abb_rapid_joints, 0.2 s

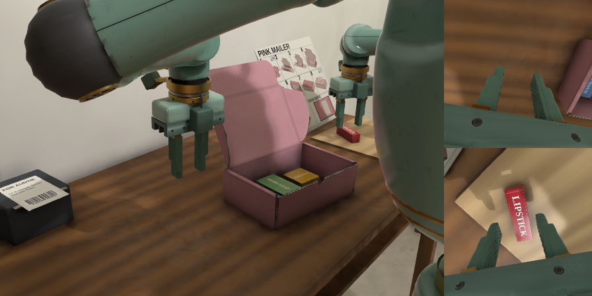R joints 54 25 -57 63 83 -101 70, 545 -235 55, 1 0 -100, -18 -98 0, 46. L joints 31 70 -49 126 92 -101 92, 335 326 135, 4 2 -100, 17 -99 -1, 36. Torso joints 390. Base. Camera -317 619 463, 81 -44 -38, -48 -88 0
T_ROB_R: MoveAbsJ [54.3,25.0,-57.1,62.6,83.2,-100.8,70.3], vmax, fine, tool0;
T_ROB_R: g_MoveTo 46.5;
T_ROB_L: MoveAbsJ [31.4,69.6,-49.4,126.4,91.6,-101.0,91.7], vmax, fine, tool0;
T_ROB_L: g_MoveTo 35.9;
Set_torso [389.9];
Set_base [0.0,0.0,0.0];

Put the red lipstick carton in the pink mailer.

T_ROB_R: MoveAbsJ [53.8,23.6,-57.1,59.0,81.3,-97.8,67.8], vmax, fine, tool0;
